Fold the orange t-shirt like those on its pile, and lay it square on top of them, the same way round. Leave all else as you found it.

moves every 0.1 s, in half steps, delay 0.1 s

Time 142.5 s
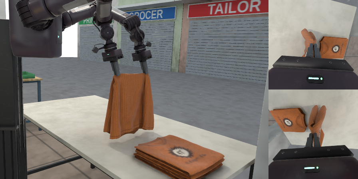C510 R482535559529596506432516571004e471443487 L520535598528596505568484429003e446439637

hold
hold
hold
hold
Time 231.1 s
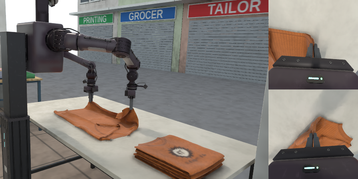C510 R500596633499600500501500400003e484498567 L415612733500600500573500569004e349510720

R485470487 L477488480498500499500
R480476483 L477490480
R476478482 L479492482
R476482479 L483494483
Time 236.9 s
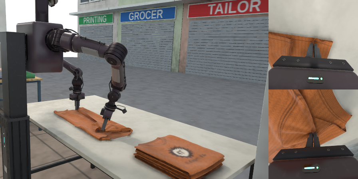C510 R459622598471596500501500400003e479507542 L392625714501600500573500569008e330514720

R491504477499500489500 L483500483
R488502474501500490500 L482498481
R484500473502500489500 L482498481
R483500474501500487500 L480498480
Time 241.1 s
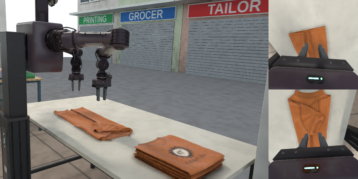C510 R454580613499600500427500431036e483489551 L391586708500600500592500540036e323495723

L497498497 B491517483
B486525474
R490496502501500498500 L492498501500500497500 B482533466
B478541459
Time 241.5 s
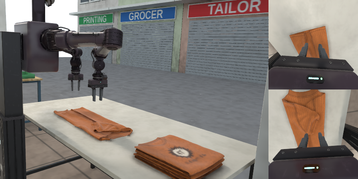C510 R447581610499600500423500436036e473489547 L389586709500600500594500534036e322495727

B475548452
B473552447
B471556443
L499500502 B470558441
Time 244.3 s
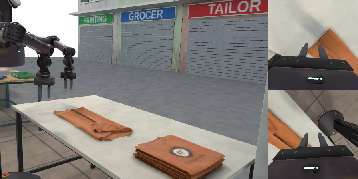C510 R367581613500600501400500491036e357488544 L372586724501600499597499477036e324495775

R494500543501514498500e533492544 L510506501500510497500
R495500546501516498500e535500551 L511506499498510499500
R493502547498516499500e536504550 L513510498500510500497
R494504550498518499500e537498561 L515512498501512498500
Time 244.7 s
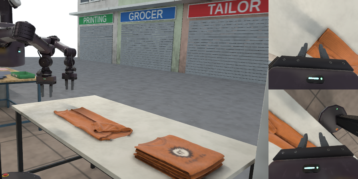C510 R367581623502600500400502502040e365486554 L375588724502600498595498470040e325495774

R494506553500518497500e534494564 L515514498500512497500
R491508556501518498500 L515516498498512499508
R490512557501520498500e526508568 L514518499498514499500
R493512557500522497500e524492576 L515520498500514497500
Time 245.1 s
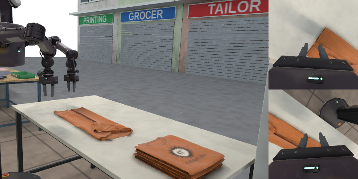C510 R366583635503600500401503516040e372486567 L379592723502600498592497460037e328496772

R493514557500520497500e520496578 L515522498500512497500
R493516557501520498500e515512571 L517522496498514499500
R491522559500522500500 L518524497498514499500
R492526562501522498500 L520526496500514497503
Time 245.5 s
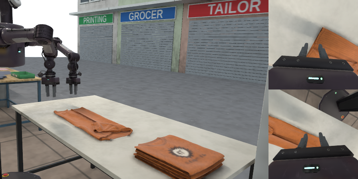C510 R365587649504600498405504532040e377486583 L383597723503600497587496451038e331498771

R492528562500520497500 L517528496500514497500
R491530559500520497500 L517528496500514497500
R490534557500522497500 L515530498500514497500
R492538554501520498500 L515530498500514497500
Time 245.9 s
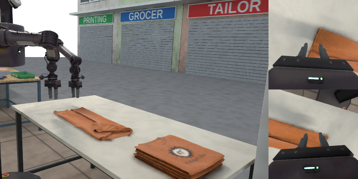C510 R364593661505600497411506545040e379493599 L387603723504600496582495443040e334500768

R494542556501520498500e489534562 L517530496498512499500
R494544553500520497500e485534563 L515530498500512500500
R492546552500518497500e482532561 L514532496500512497500
R492546549501518498505e478538555 L513532498500512497504
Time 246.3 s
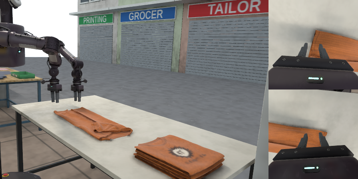C510 R362603675506600496421507560040e376501613 L391611723504600495575494434040e337504765

R495546546501516498500e478536547 L513530498500512497500
R496546541501516498500 L513528498500510497500
R496544539501514498500 L510526498500508500500
R497542537501512498505e470550535 L510524498500508500504
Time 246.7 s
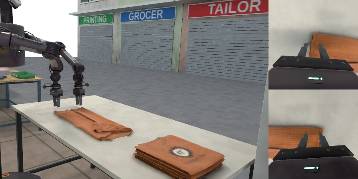C510 R362613685506600495428508569040e371509625 L394618723505600494570492429041e340507762

R495538533500512497497e468550531 L508522497500508497500
R493532526500510497500 L508518497500506497497
R495518515501506498500 L503510497500504500500
R499504502501502498507
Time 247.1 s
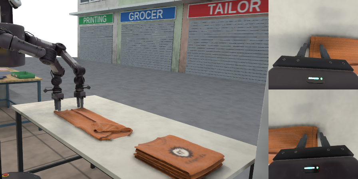C510 R361622693506600494435509575044e365518632 L397623722505600494565491425045e342510759

hold
hold
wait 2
L498498499
hold
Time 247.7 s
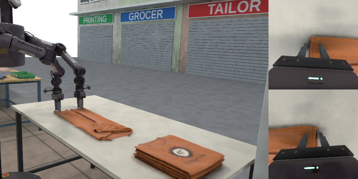C510 R361622693507600494435509576042e365518632 L397624722505600494565492424042e342510759

hold
hold
R498500499
hold
L498496496
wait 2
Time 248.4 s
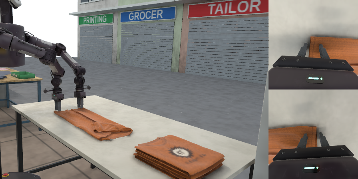C510 R361623693507600494435509576042e365518633 L397623722505600494565492424042e342510759

hold
L498500499
R497502497 L498502499
R497504497 L497504497
R498504499 L497504497
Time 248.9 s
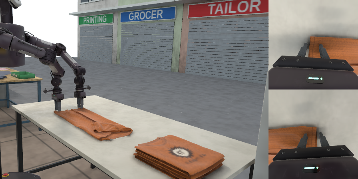C510 R361623693507600494435509576042e364519633 L397624722505600494565492424042e342510759

R500502497 L498504499
R498502496 L498504499
R498504496 L498504499
R498504499 L498504499
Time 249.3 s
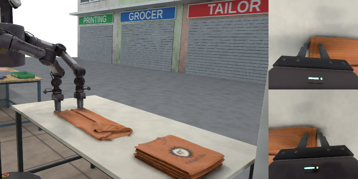C510 R361624693507600494435509576042e364519633 L397625722505600494565492424042e343511758

R498504499 L497504497
L497504497
R500504497 L498504499
R500504497 L498504499
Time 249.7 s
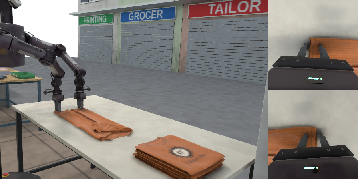C510 R361625693507600494435509576042e364520633 L397627722505600493565492424042e343511758

R497504497 L497504497
R497504497 L497504497
R498504499 L498504499
R498504499
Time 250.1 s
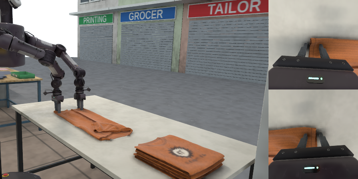C510 R361626693507600494435509576042e363521633 L397627722505600493565492424042e343512757

R500504497500500500495 L498504499500500500495
R501504496 L500504497
R502504494500500500491 L501504496500500500491
R504504493 L502504494
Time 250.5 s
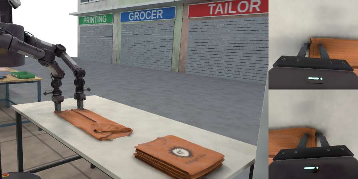C510 R361627693507600494435509576036e363521633 L397627722505600493565492424042e343512757

R504504493502500501493 L504504493500500500488
R504504493 L500504494
R502504494500500500496 L500504494502500501494
R504504493 L500504494
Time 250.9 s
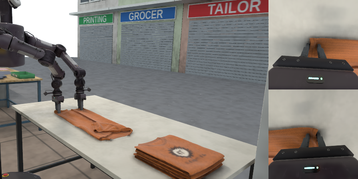C510 R362627692507600494435509576023e364521632 L398627721506600493565491425023e344512756

R502504494500500500495 L500504494500500500495
R504502493 L501504493
R502504494502500501495 L501504496502500501495
R504504493 L501504496
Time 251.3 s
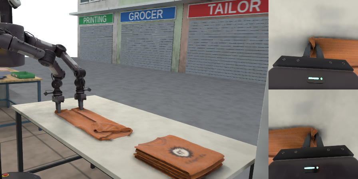C510 R363627691507600494435509576013e364521632 L399627720506600493565491425014e344513756

R502504491500500500496 L500504494502500501496
R502504491 L500504494
R504504493500500500497 L498504496500500500497
R504502493 L500504494
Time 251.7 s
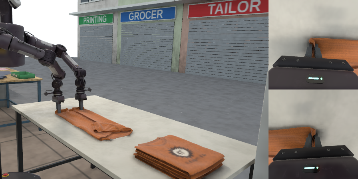C510 R363627690507600494435509575006e365520631 L399627719505600494565492424004e345513755

R502504491 L501502493
R502504491 L501502493
L502504494
R501504493500500500490
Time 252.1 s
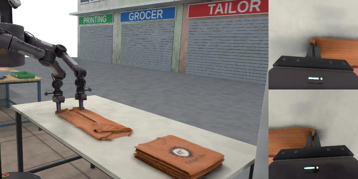C510 R364627690507600495435508576006e365520630 L400627719506600494565492425004e345513754

hold
hold
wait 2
R501492493500500503500 L500492494502500501500
R504478490502500504500 L502480491503500503500
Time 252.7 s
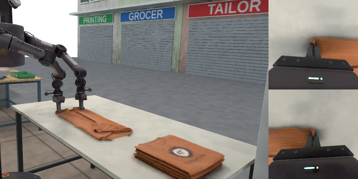C510 R364627690507600495435508575004e365520630 L400627719506600494565491425004e345513754

R506468490505502504500 L506466490505500504500
R506460490505502504500 L505458488506500505500
R507456485505500504500 L506452487506500505500
R509454484505500504500 L507450485505502504500
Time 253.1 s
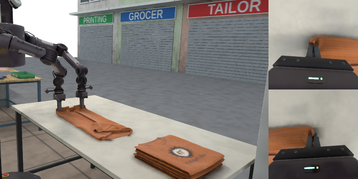C510 R366622688504600497435505576004e369517625 L401622717503600496565495424004e347510753

R510452482505500504500 L512448484503500503500
R511450481502500504500e518468473 L511448481503500503500
R516450479 L513448479
R517450480 L514448478
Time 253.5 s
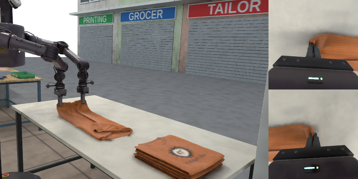C510 R368610684501600500435501576004e374511617 L404610714500600499565499424004e350505751

R516450479 L516450479
R513454479 L516454479
R514458481 L516460479
R512466484e507466485 L513468482
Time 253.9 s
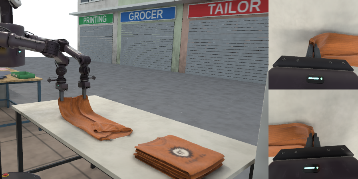C510 R372601681501600500435501576004e376505612 L407601710500600499565500424004e352500749

R506480490 L506482490
hold
hold
L497498500
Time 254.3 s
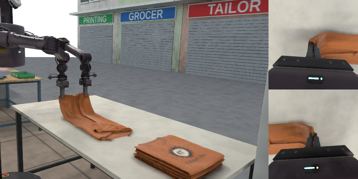C510 R374595678501600500435501576004e377501610 L410595707500600500565500424004e354499747

hold
hold
R498500496
hold
R498498496
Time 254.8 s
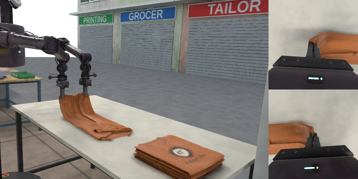C510 R374595678501600499435501576004e377501610 L409595707500600499565500424004e353499747

hold
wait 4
B501499500
B504494500
B509486500
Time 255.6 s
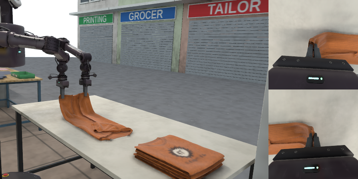C510 R374595678501600499435501576004e377501609 L410595707500600499565500424004e354499747

B515478500
B520471500
B524465500
B527459500
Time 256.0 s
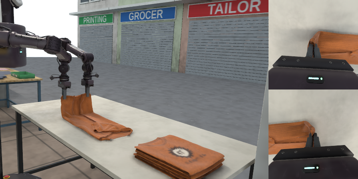C510 R381595670501600499435501576004e385501601 L416595699500600499565499424004e361499738

B530455500
B533451500
B536448500
B537445501
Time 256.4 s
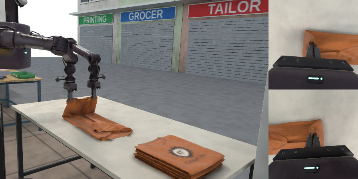C510 R397595652501600499435501576004e400501583 L432595681500600499565500424004e376499721

B538443501
B538443500
B538444500
B536447500
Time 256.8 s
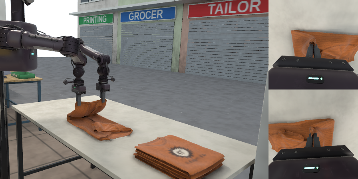C510 R417595629500600500435501576004e420501561 L452595659500600500565500424004e396499698

B534449500
B532453500
B529458500
B525464500
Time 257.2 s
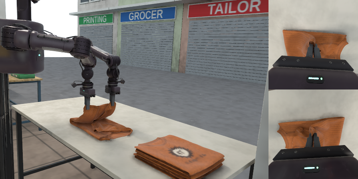C510 R435595609500600500435501576004e438501541 L470595638500600500565500424004e414499678

B520470500
B516476500
B511483500
B506491500
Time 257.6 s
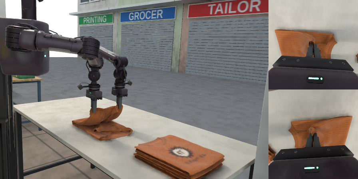C510 R446595596500600500435500576004e449501528 L482595625500600500565500424004e425499666

hold
hold
hold
R498500499
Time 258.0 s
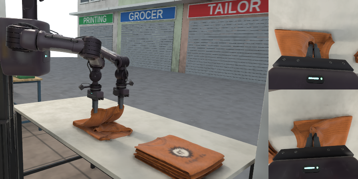C510 R448595594501600500435501576004e451501526 L483595623500600500565500424004e427499664

hold
hold
hold
hold
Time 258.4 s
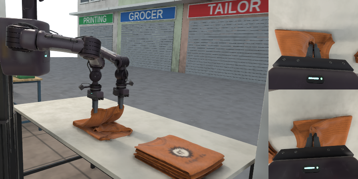C510 R448595594501600500435501576004e451501526 L483595624500600499565500424004e427499663

hold
L496498499
R496498499 L494498500 B501499500
R492498503 L492498503 B503497500
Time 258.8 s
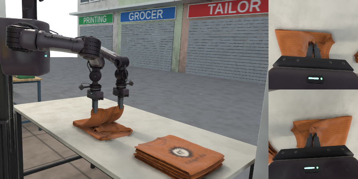C510 R448595595501600499435501576004e451501526 L483595624500600499565500424004e427499664

R489500506 L488498505 B505495500
R486500507 L485498508 B506493500
R484498510 L484498512 B507492500
R478498513 L481498513 B508491500
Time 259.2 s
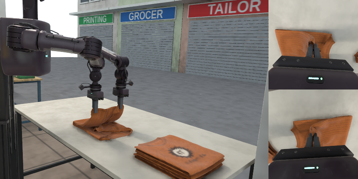C510 R448595595501600499435501576004e453501526 L483595624500600499565500424004e427499664

R476498516 L477498514 B509490500
R476498516 L476498516 B510490500
R476498516 L474498517 B510489500
R476500516 L474498517 B510489500
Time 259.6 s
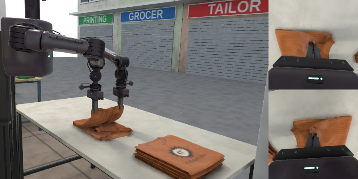C510 R448595595501600499435501576004e456502526 L483595624500600499565500424004e429498665

R474500517 L476498516 B510489500
R476498516 L476498516 B510489500
R477498514 L476498516 B509490500
R478498513 L478498513 B509491500
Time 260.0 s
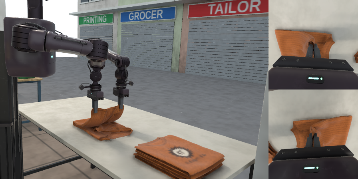C510 R448595595501600499435501576004e460503527 L483595624500600499565500424004e429498666

R481498513 L481498513 B508492500
R485498511 L485498511 B506493500
R486500507 L486498507 B505494500
R489498504 L489498504 B504496500
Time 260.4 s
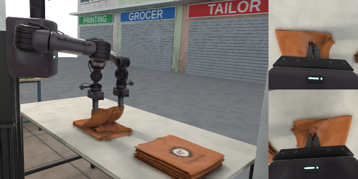C510 R448595595500600499435501576004e462504527 L483595624500600499565500424004e430498666

R494498500 L493498502 B502498500
hold
hold
L497498497
